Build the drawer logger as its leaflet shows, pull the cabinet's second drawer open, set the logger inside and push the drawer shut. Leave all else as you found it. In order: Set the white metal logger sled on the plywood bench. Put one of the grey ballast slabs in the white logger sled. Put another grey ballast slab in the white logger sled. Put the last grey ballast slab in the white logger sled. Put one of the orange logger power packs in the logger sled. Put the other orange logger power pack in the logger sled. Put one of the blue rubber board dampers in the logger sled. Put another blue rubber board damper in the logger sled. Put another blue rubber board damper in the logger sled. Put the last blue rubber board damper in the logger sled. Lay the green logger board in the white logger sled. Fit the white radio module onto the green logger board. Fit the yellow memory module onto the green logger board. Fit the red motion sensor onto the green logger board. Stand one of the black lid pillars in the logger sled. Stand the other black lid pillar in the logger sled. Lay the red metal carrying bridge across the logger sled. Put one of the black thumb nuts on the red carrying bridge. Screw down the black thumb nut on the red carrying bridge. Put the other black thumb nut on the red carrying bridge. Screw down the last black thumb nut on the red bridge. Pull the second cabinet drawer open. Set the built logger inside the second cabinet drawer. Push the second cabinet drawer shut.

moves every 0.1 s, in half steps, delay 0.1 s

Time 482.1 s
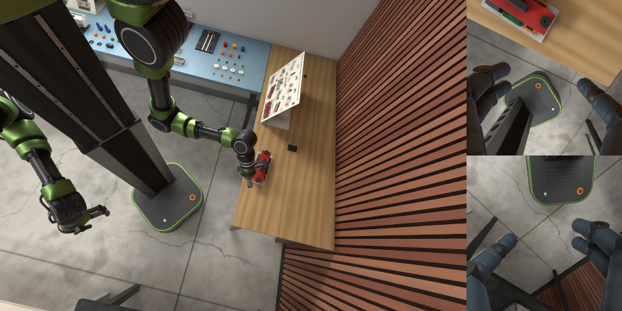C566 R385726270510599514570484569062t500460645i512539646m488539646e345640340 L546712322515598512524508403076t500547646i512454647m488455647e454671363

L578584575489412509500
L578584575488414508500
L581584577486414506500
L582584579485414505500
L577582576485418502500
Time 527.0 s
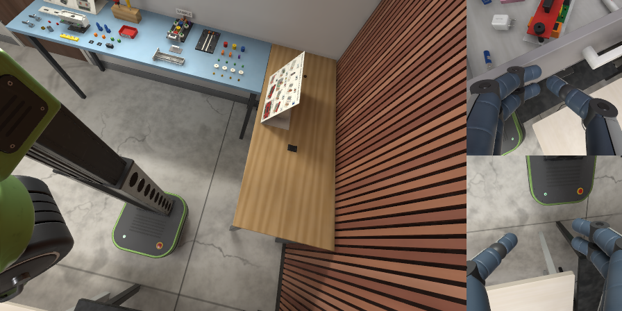C566 R317726272517599500597484480062t500460645i512539646m488539646e353640345 L338631127562566456432516428007t500512645i512488646m488488647e376636210

L496592536483516457500
L512594526491514461500
L522586515496510468500
L523570509500506475500
L522552505500504482500
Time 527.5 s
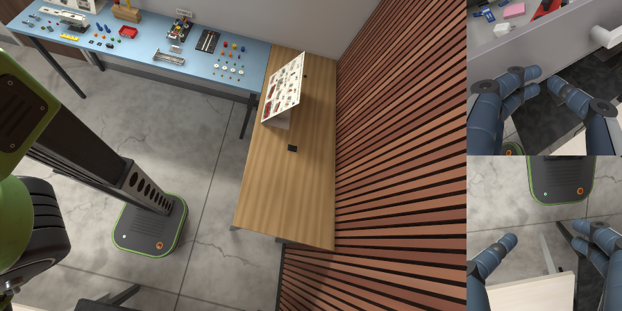C566 R317726272517599500597484480062t500460645i512539646m488539646e353640345 L338648132572543445432528433007t500512645i512488646m488488647e380646218

L515530504
L509514504501502496500
hold
hold
hold
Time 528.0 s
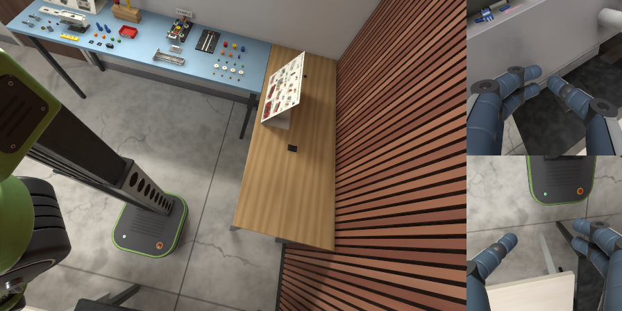C566 R317726272517599500597484480062t500460645i512539646m488539646e353640345 L340653133573539444432533434007t500512645i512488646m488488647e382647219

hold
hold
L506500499
L507500496
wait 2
L504500501
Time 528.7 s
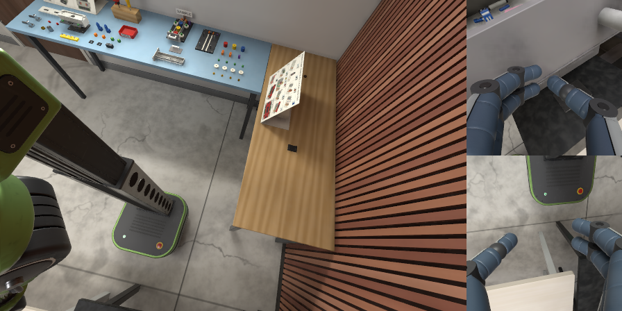C566 R317726272517599500597484480062t500460645i512539646m488539646e353640345 L340653132573539444432533434007t500512645i512488646m488488647e382647219

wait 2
L512500499
L523500494
L533500492
L539498491
L539496493
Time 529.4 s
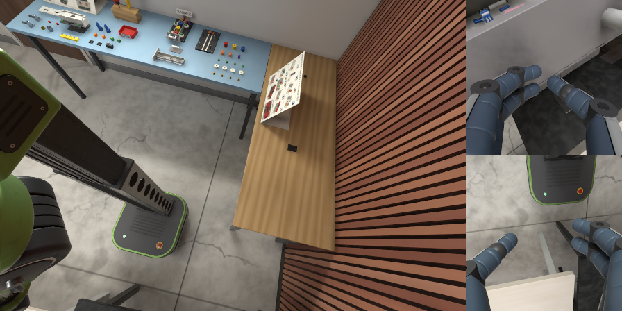C566 R317726272517599500597484480062t500460645i512539646m488539646e353640345 L343654131573539444432533434007t500512645i512488646m488488647e385649219

L535496494
L532498494
L530498495
L531500493
L533500492
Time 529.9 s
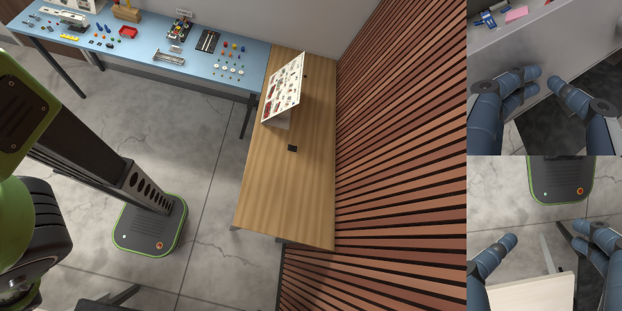C566 R317726272517599500597484480062t500460645i512539646m488539646e353640345 L349653130573539444432533434006t500512645i512490646m488488647e388652219

L543500490
L552500487
L562500485i500496502
L570500483i500495503
L575502480
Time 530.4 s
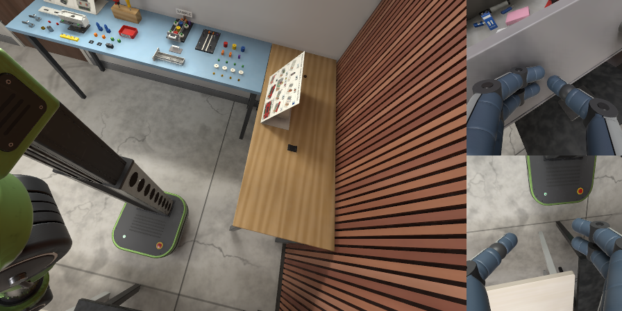C566 R317726272517599500597484480062t500460645i512539646m488539646e353640345 L357653128573539444432533434005t500512645i512492645m488488647e394655220

L579502479i500494503
L586500479
L590500480i500495502
L592500480
L592500480i500495502
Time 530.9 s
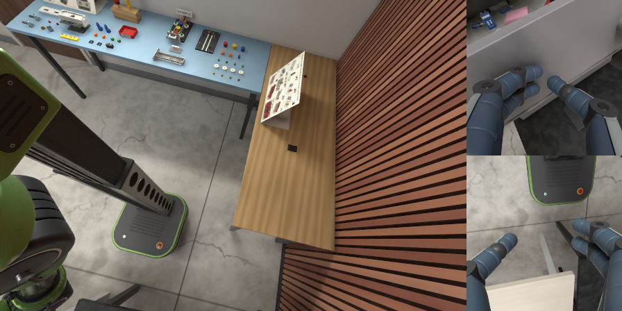C566 R317726272517599500597483480062t500460645i512539646m488539646e353640345 L371654124573539444432533434006t500512645i512490647m488488647e401659221

L590500480
L587498479
L589498478i500495501
L589498478
L589498478
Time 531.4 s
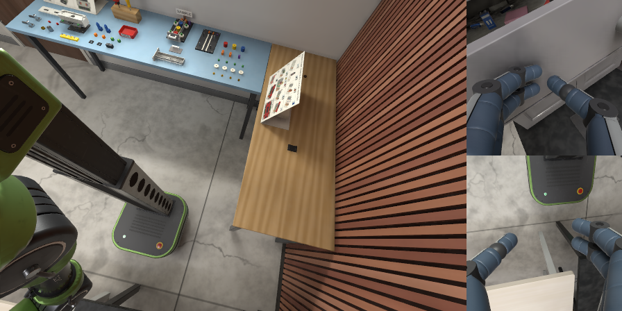C566 R317726272517599500597484480062t500460645i512539646m488539646e353640345 L390654119573539444432533434006t500512645i512489647m488488647e411663222

L589498478
L589498478
L590498480
L587498479
L584500480
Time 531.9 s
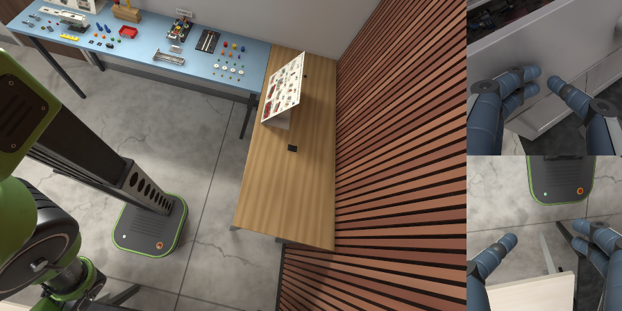C566 R317726272517599500597484480062t500460645i512539646m488539646e353640345 L407653115573539444432533434007t500512645i512488647m488488647e419665223

L580500481i500497501
L576498484
L567498486i500498501
L559498488
L549500490
